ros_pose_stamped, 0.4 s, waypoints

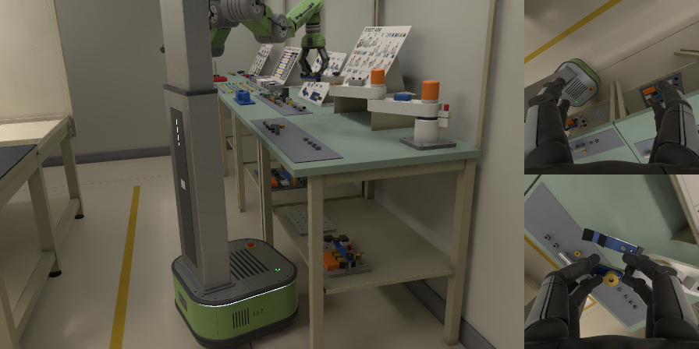R 406 -13 1018, 7 5 -100, 63 -78 0, 31, tips 18 -24 146, 18 23 147, -18 24 146, -18 -22 147. L 22 539 992, 0 0 -100, 68 73 0, 126, tips 18 74 147, 18 -74 147, -18 -74 147, -18 74 147. Base. Camera -643 -1604 1196, 42 85 -30, 89 -46 -4
right_pose: {position: {x: 0.4057, y: -0.0129, z: 1.0184}, orientation: {x: -0.942, y: -0.333, z: -0.039, w: 0.012}}
right_gripper: {position: 0.0310}
right_thumb: {thumb_x: 0.0182, thumb_y: -0.0236, thumb_z: 0.1464}
right_index: {index_x: 0.0184, index_y: 0.0234, index_z: 0.1467}
right_middle: {middle_x: -0.0184, middle_y: 0.0239, middle_z: 0.1461}
right_ring: {ring_x: -0.0184, ring_y: -0.0219, ring_z: 0.1466}
left_pose: {position: {x: 0.0216, y: 0.5388, z: 0.9921}, orientation: {x: 0.368, y: 0.930, z: -0.001, w: 0.002}}
left_gripper: {position: 0.1261}
left_thumb: {thumb_x: 0.0184, thumb_y: 0.0740, thumb_z: 0.1466}
left_index: {index_x: 0.0184, index_y: -0.0741, index_z: 0.1465}
left_middle: {middle_x: -0.0184, middle_y: -0.0741, middle_z: 0.1465}
left_ring: {ring_x: -0.0184, ring_y: 0.0740, ring_z: 0.1466}
base: {forward: 0.0000, left: 0.0000, turn_left: 0.000}

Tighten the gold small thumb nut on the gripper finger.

right_pose: {position: {x: 0.4058, y: -0.0125, z: 1.0183}, orientation: {x: -0.943, y: -0.331, z: -0.039, w: 0.012}}
right_gripper: {position: 0.0203}
right_thumb: {thumb_x: 0.0182, thumb_y: -0.0177, thumb_z: 0.1464}
right_index: {index_x: 0.0184, index_y: 0.0173, index_z: 0.1467}
right_middle: {middle_x: -0.0184, middle_y: 0.0158, middle_z: 0.1461}
right_ring: {ring_x: -0.0184, ring_y: -0.0168, ring_z: 0.1464}
left_pose: {position: {x: 0.0216, y: 0.5389, z: 0.9921}, orientation: {x: 0.368, y: 0.930, z: -0.002, w: 0.002}}
base: {forward: 0.0000, left: 0.0001, turn_left: 0.000}
